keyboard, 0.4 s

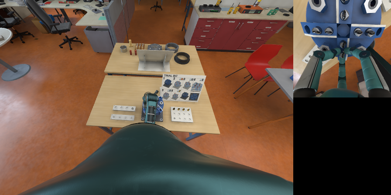R 16 756 387, 0 100 0, 23 0 -97, 12, tips 0 -13 152, 13 8 152, -12 7 152. Camera 960, 0 85 53, 100 0 0

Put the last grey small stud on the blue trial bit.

> z6 thumb 0 -3 0 index 2 1 -1 middle -3 1 0
